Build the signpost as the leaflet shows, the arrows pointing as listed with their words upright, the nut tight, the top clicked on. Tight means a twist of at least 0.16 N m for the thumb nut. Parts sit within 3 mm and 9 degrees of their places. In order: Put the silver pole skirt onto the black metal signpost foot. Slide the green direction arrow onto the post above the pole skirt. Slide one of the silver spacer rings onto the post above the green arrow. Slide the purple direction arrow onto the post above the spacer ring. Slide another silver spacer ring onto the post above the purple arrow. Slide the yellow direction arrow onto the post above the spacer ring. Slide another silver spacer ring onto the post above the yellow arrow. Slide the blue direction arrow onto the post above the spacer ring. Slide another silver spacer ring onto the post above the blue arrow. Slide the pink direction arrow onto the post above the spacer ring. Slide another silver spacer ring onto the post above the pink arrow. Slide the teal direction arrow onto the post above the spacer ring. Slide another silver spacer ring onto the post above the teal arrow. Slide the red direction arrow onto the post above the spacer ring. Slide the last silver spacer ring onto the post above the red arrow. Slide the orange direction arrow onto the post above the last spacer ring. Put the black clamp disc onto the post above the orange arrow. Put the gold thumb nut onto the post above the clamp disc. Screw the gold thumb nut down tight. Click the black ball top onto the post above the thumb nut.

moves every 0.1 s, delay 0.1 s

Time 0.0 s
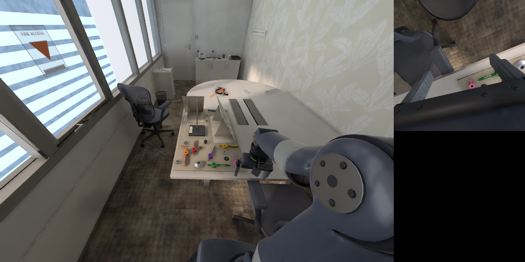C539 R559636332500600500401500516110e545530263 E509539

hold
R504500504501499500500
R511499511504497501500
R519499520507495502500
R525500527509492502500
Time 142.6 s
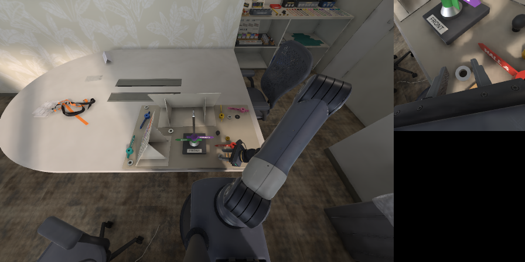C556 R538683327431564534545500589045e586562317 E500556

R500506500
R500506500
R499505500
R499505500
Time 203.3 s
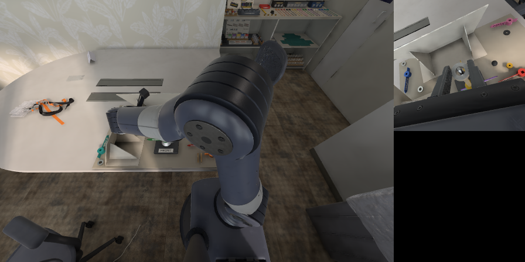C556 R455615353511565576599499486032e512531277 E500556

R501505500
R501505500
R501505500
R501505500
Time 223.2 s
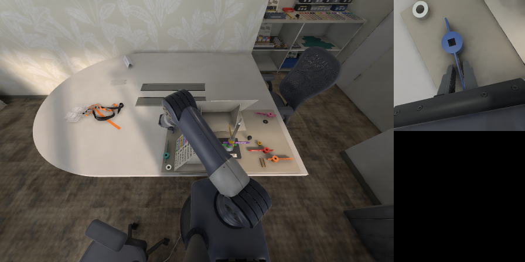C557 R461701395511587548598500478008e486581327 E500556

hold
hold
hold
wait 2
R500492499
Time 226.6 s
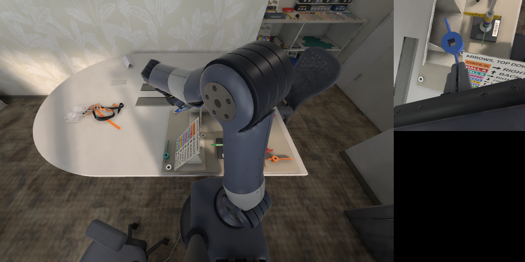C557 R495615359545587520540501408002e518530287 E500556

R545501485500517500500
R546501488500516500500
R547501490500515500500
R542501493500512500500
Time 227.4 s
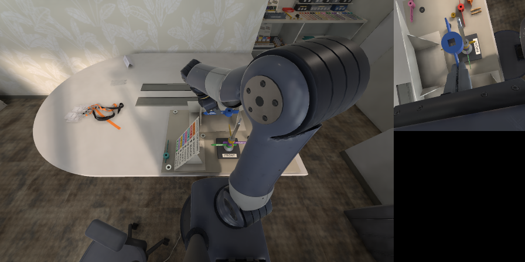C557 R528617352549587502503501400002e529527282 E500556

R512500499500503500500
R507500499
hold
hold
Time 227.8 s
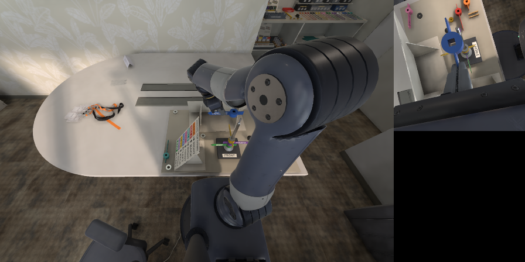C557 R531617352549587501500501400002e530527281 E500556

hold
hold
hold
R500500500
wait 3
R504500499
R508500497
R513500495
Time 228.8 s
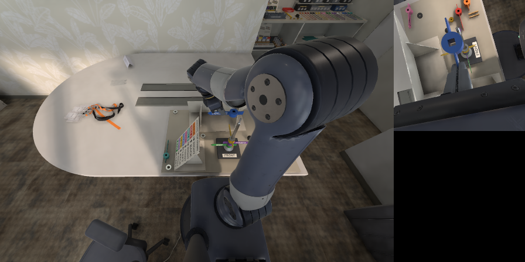C557 R532617351549587501500500400002e530527281 E500556

R517499495
R518500494
R517502494
R511504496500501500500
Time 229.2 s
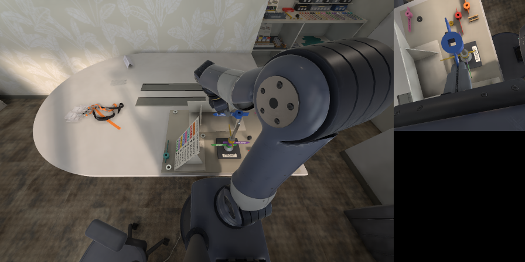C557 R539618349549587501501501400002e533526278 E500556

R505505497
R502504499
hold
hold
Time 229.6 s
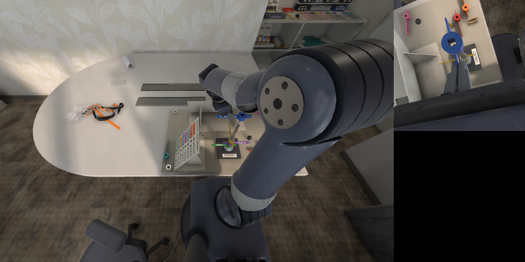C557 R541619348549587500500500400002e533526278 E500556

hold
R500501500
R500503500
R501505499
R501505499
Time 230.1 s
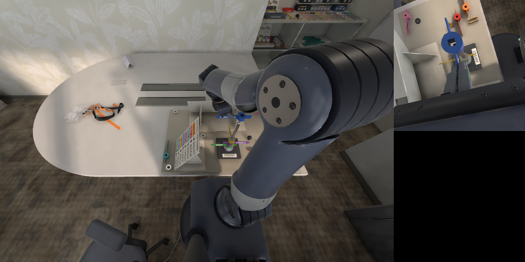C557 R541621349549587500500500400002e533526279 E500556

R501505499
R500505500
R500505500
R501505500
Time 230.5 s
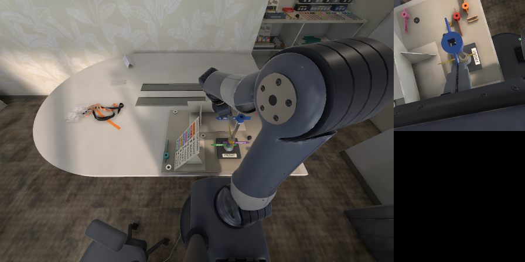C557 R541623349549587500500500400002e532526280 E500556

R501505499
R501506499
R501505499
R501503500
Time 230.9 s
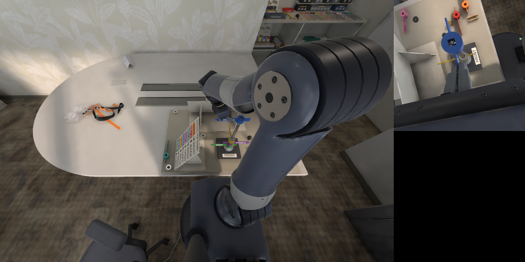C557 R541626348549587500500500400002e532527281 E500556

hold
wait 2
R500500499
R500501499500499500500
R501502499
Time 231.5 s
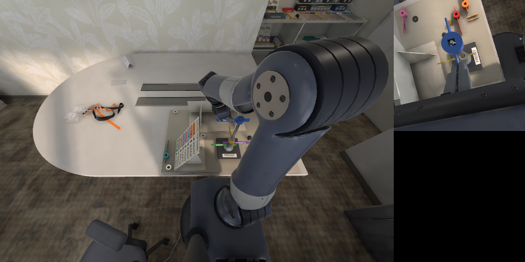C557 R541626348549587500500500400002e532527282 E500556

R501503499
R501505499
R500505500
R500505500
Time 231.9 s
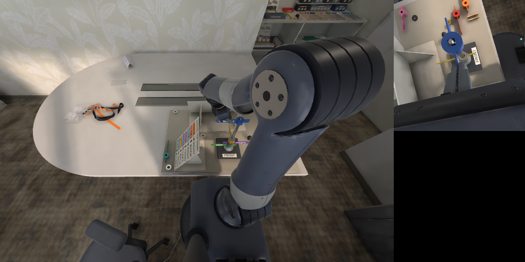C557 R541628348549587501500500400002e532527283 E500556

R500505500
R501506499
R501506499
R500506499
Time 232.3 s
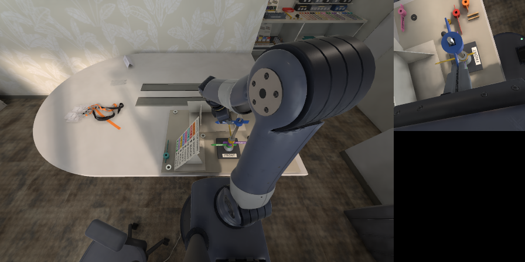C557 R541631348550587501500500400002e531528284 E500556

R500505500500500501500
R500505500
R500505500
R500505499
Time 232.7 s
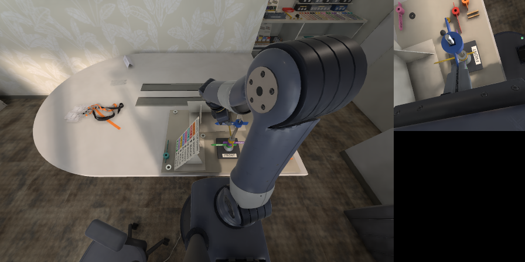C557 R541633348549587500500500400002e531528286 E500556

R500505499
R500505500
R500505500
R500505500
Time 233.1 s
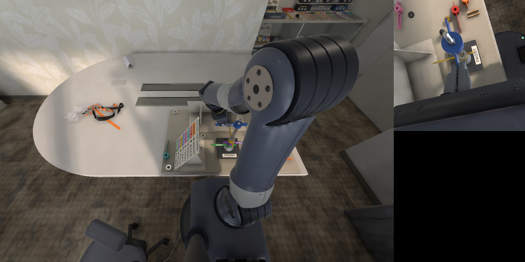C557 R541636348549587500500500400002e530528287 E500556

R500505499
R500506499
R500506500
R500505500
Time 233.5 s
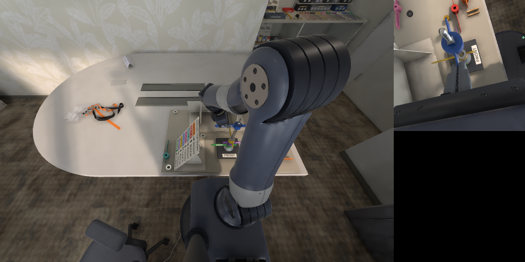C557 R541638348549587500500500400002e530529289 E500556

R500505499
R500505499
R500505500
R500505500
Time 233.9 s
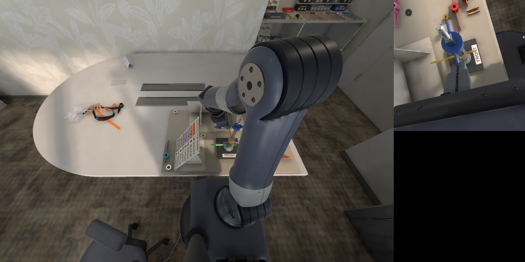C557 R541641348549587501500500400002e529530291 E500556

R500506500
R500506500
R500505499
R500505499
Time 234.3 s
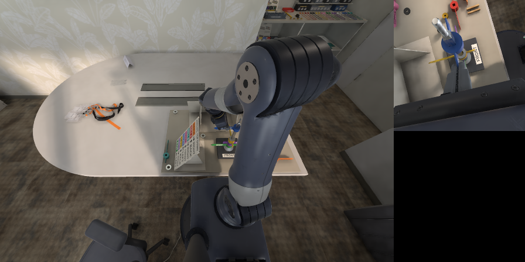C557 R541643348549587500500500400002e529530293 E500556

R500505500
R500506500
R501505499
R501505499
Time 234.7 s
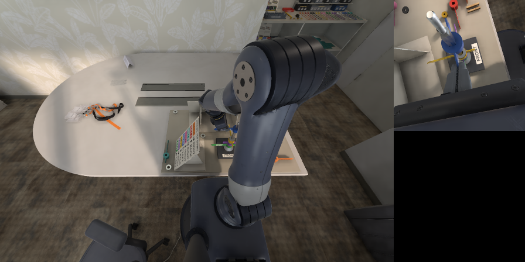C557 R541646348549587500500500400002e528531294 E500556

R500505499
R500505500
R500505500
R501506500
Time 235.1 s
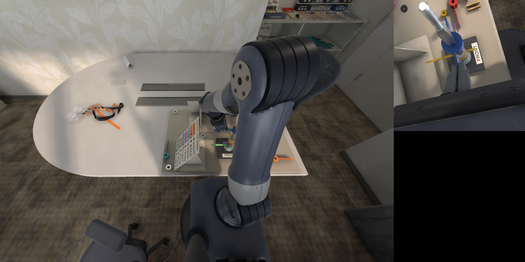C557 R541648348549587500500500400002e528532296 E500556

R501506499
R500505499
R500505499
R501505500
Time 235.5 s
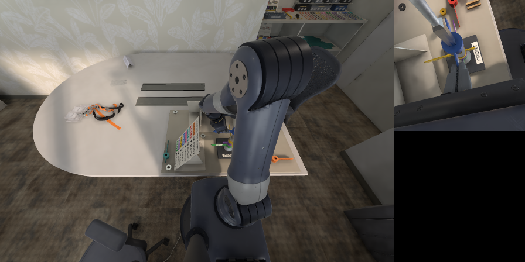C557 R541651348549587501501500400002e527533298 E500556

R501505500
R500505499
R500505499
R501505499
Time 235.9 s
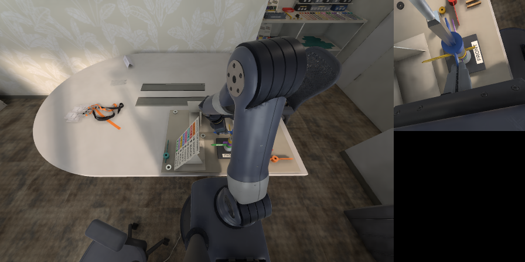C557 R541653348549587501500500400002e526534300 E500556

R501506500
R501506500
R500505499
R500505499
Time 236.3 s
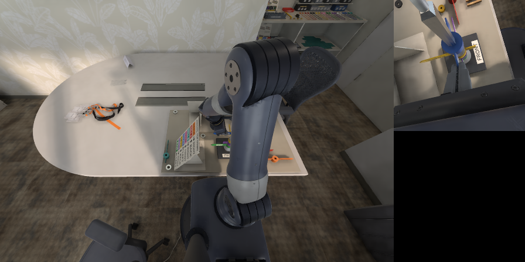C557 R541656348549587500500500400002e526535302 E500556

R501505499
R501505500
R500505499
R500505499
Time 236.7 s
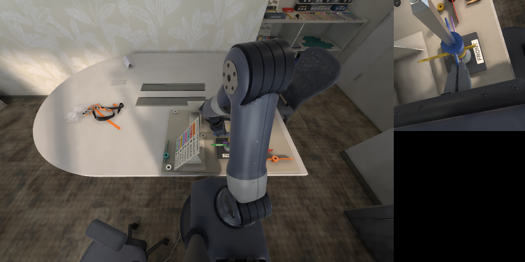C557 R541658348549587500500500400002e525536304 E500556

R500505499
R501505500
R500505500
R500505500
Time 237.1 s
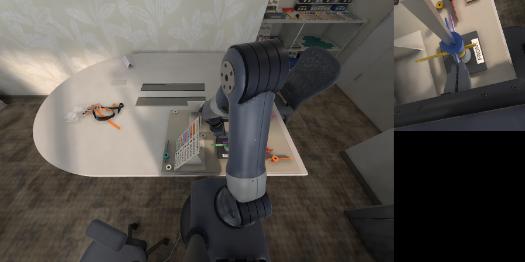C557 R541661348549587500500500400002e525537306 E500556

R500505499
R500505499
R500506499
R500506500
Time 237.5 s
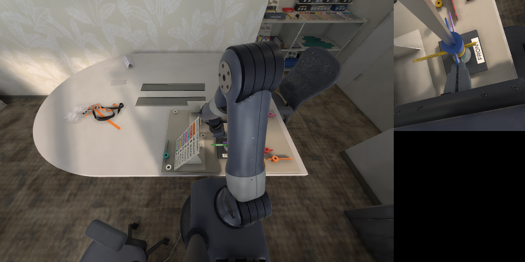C557 R541663348549587501500500400002e524538308 E500556

R500505500
R500505500
R500505499
hold
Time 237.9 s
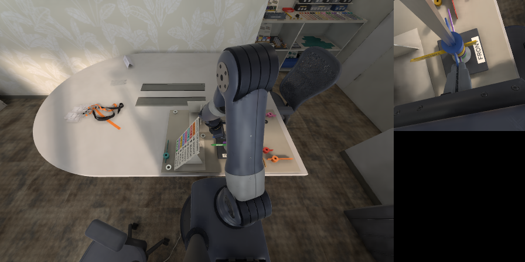C557 R541666348549587500500500400002e523540310 E500556

hold
R500501499500500501516
hold
hold
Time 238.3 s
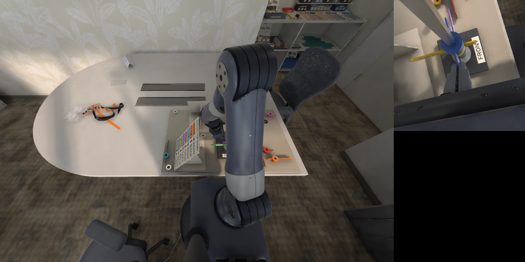C557 R541666348549587501501500400011e523540310 E500556

hold
hold
hold
R500492500500500499500
R499484500
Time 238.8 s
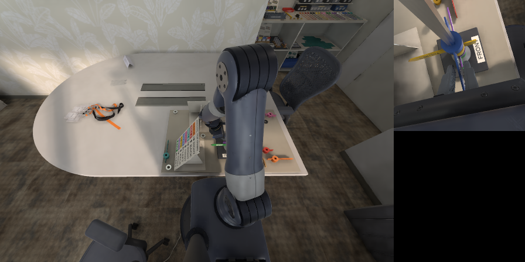C557 R541666348549587500500500400018e524539309 E500556

R498475500501500499500
R498468499
R497461499501501499500
R496455500
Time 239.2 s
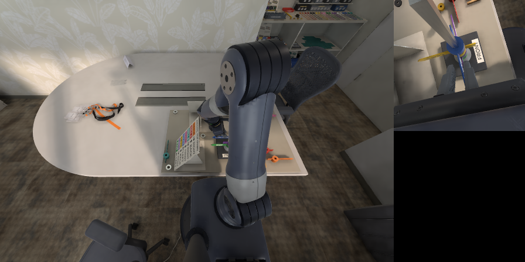C557 R540654348550587501500501400018e526533299 E500556

R495453501500500499500
R494453501499499500500
R488456505499496500500
R480460510500493500500
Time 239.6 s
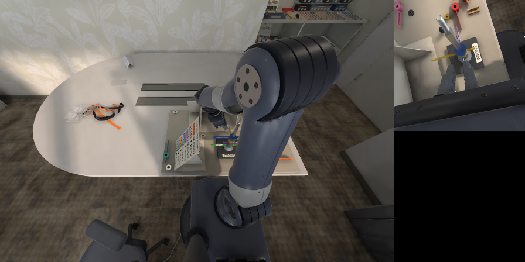C557 R537634349550586502501501400018e529528286 E500556

R472469516500489499500
R466478521500486498505
R462488524501484498500
R461495525502484497500
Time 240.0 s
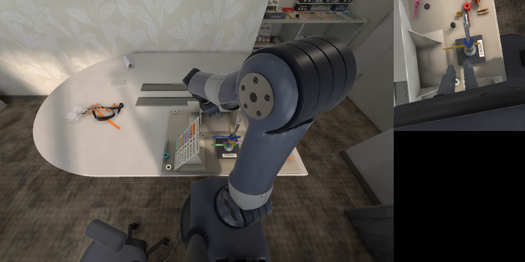C557 R523621357551585511519501402022e525529286 E500556

R462499526502484497500
R462500526502483497503
R463500525502483497500
R462500526502483497504
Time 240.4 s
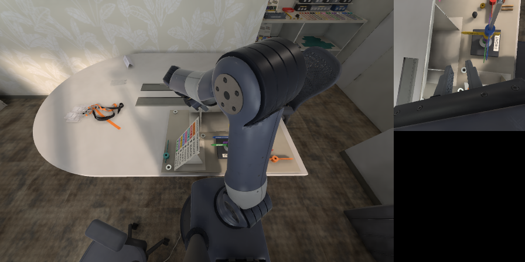C557 R506621368550582526543502410026e517532292 E500556

R461501527502484496500
R462501526503484496503
R462503526503483497500
R463506527503483497503
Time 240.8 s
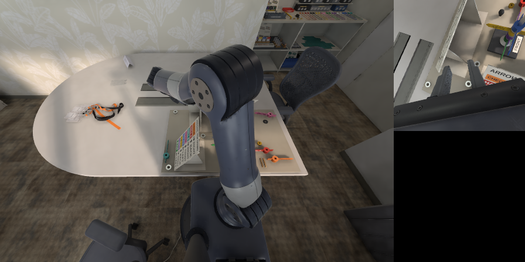C557 R489621379547578540564501423033e508538298 E500556

R466512528504484496500
R469517529505484497503
R473523529505484498500
R477528528505485498503
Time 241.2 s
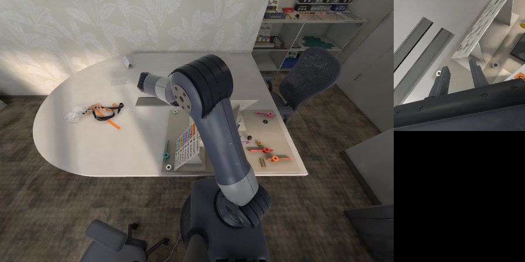C557 R474628392540573555580501441039e500545305 E500556

R481533527504486498500
R485537527504486498503
R487538527503486499500
R487538525502486500503
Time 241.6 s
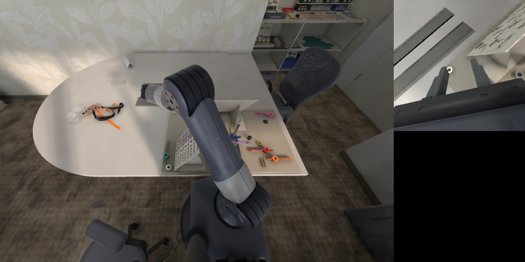C557 R466643404530569566591501459045e494555313 E500556

R487538525502486500500
R487538524502487500503
R488540524501487500500
R490540523500488500500
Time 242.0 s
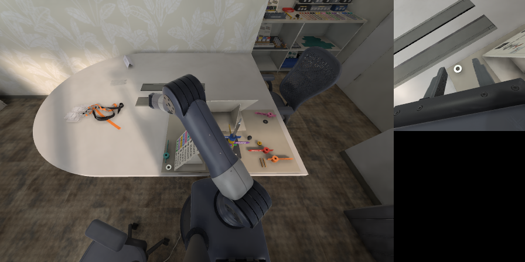C557 R459660415516567572597500478051e490568323 E500556

R493541522500490500500
R495541520500492500500
R498537516500495500500
R501532513
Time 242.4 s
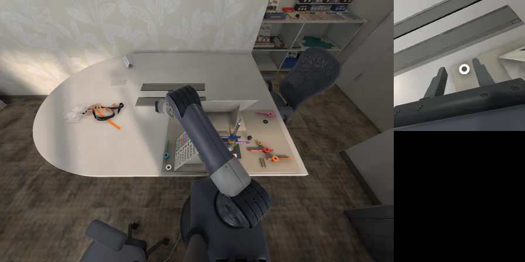C557 R456677424507567573600499491051e489583330 E500556

R502526510
R503520507
R503514505
R502509503
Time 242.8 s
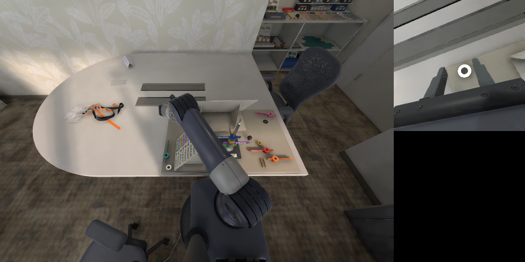C557 R456688429506567574600499492051e488593334 E500556

R501504501
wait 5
R501498499
hold
hold
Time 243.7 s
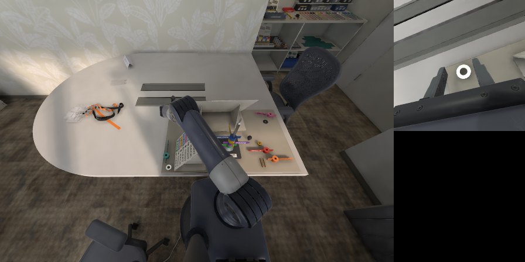C557 R456690429506567574600500492051e488594334 E500556

hold
R501500499500500500503
R501502500
R501504500500500500495
R502504500
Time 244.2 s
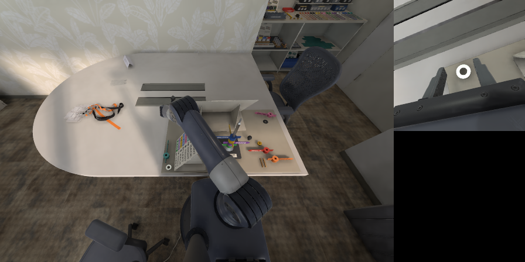C557 R456691430506567574600499492054e488595334 E500556

R502504500501499501494
R501505501
R501505500500500500500
R501504500
